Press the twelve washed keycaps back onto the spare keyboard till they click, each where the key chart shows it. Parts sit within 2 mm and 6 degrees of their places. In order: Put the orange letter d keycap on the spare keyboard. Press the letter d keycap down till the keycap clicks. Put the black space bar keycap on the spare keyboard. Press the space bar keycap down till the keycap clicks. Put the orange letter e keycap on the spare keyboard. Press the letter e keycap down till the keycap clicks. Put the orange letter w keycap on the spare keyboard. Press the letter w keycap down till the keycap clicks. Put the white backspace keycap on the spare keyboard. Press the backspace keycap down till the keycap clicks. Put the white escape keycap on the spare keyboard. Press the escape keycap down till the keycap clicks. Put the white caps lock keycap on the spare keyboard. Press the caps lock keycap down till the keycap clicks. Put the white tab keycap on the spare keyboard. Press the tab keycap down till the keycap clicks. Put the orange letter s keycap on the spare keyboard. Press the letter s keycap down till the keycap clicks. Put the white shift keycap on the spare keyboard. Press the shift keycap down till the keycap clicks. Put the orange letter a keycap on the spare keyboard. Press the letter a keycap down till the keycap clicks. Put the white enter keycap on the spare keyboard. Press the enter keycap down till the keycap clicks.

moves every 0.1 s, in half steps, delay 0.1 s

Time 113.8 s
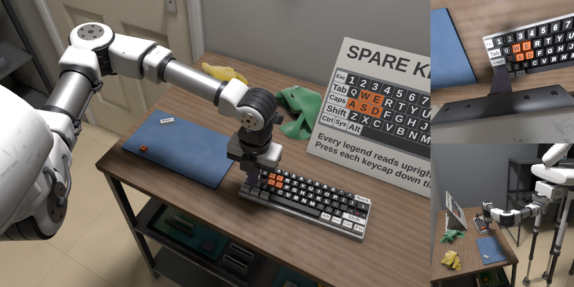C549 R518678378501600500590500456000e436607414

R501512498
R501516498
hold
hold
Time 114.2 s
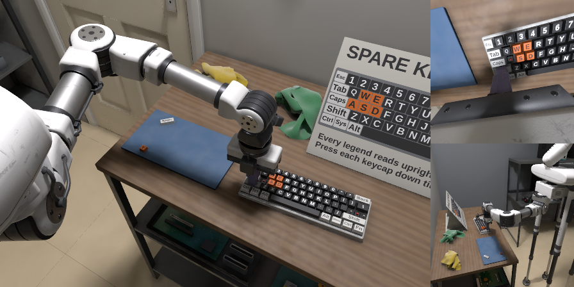C549 R518679378501600500590500456000e437607414

R501498498
R498482499500500500522
R484466505500502500500
R463460515
R435466530497502501500
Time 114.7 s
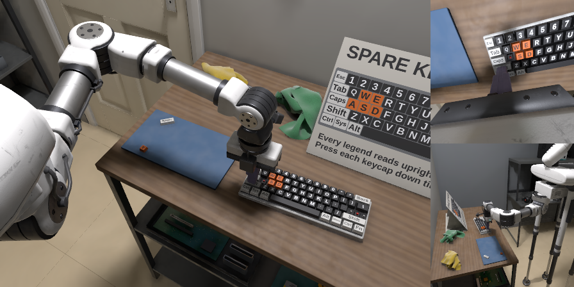C549 R517676378500600500590500456000e435605414

R412476541496504503500
R400484548496506503500
R394490550497506501500
R392494553497506501500e373502472
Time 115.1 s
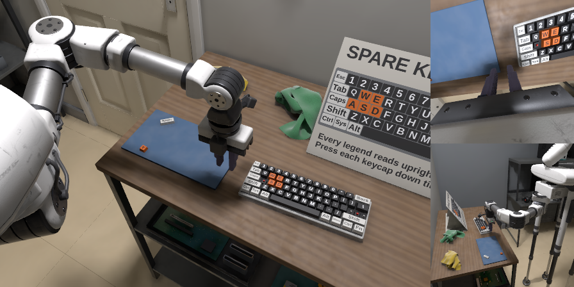C549 R500670386500600499588500453022e415602413

R392498553496504503500e379506464
R393504551498504504500
R393508551498506504500
R393512551498506504500
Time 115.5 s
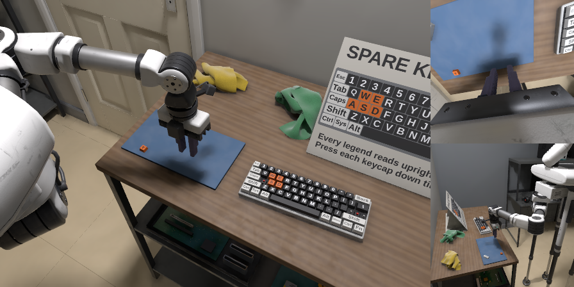C549 R477669397499600497587499450022e388602405

R396516550496504503500
R406522544497504501500
R417528536499504502500
R443530525
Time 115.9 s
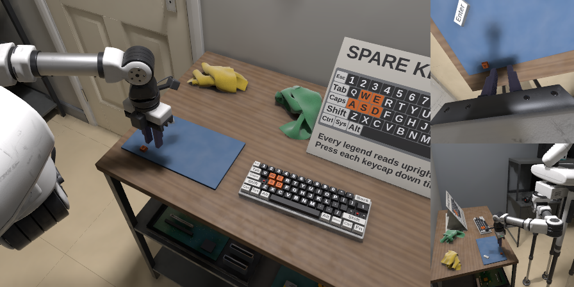C549 R455673407498600495585499447022e368603392

R468528515499502502500
R487520507
R496514504
hold
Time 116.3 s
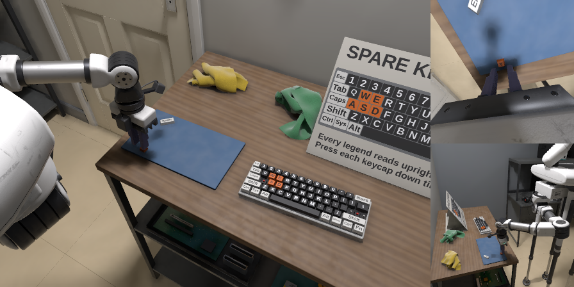C549 R446678410497600494584499445022e363605387

hold
hold
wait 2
R501508498
R502516496
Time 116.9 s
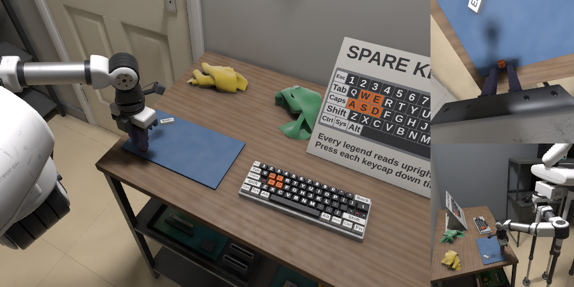C549 R446679411497600494584500446022e363605388

R501518498
R498514499500502500496
R500510500
R500506500500500500500
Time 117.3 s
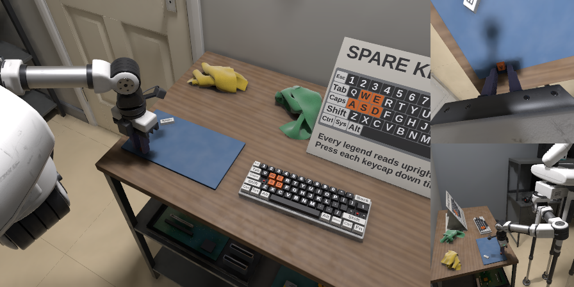C549 R446682410497600494584500445022e363607388

hold
hold
R500500500500500500495
hold
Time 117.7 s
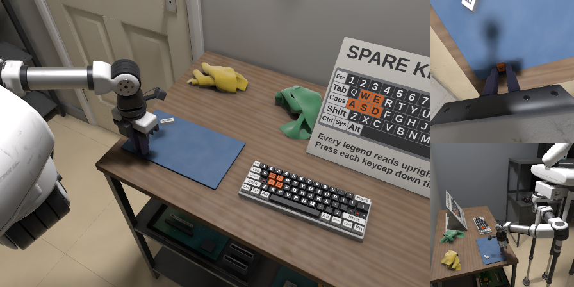C549 R446683410497600494584500445018e363607388

hold
hold
R500490500e498500499
R501480498500502500500e499496497
R509474496500516500500e503490504
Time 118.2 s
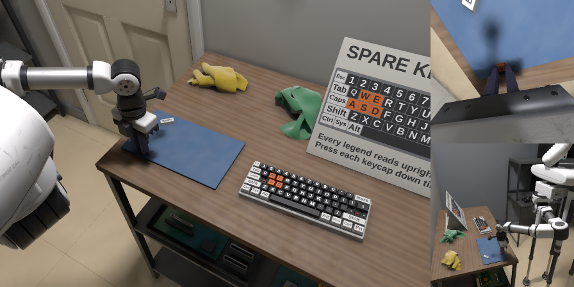C549 R446682410497600494584500445015e363607388

R518472491500532500500
R539470484500552500500
R558476478500566500500
R568478476500572500500
